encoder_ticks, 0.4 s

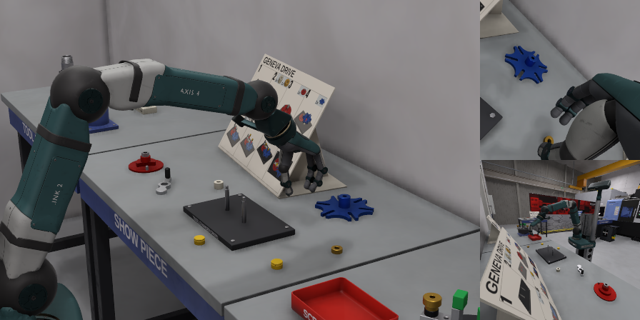R joints -16 16 90 37 0, 626 180 141, -1 0 -100, 96 27 -1, 36, tips 15 21 124, 24 72 125, 6 73 125. Torso joints 477. Base. Camera 101 -1274 762, 25 91 -34, 96 -27 -1
1865,2233,3075,2469,2053,36,15,21,124,24,72,125,6,73,125,477,0,0,2048

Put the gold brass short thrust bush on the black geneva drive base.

1920,2333,3049,2393,2049,41,15,19,124,24,74,125,6,75,125,477,0,0,2048
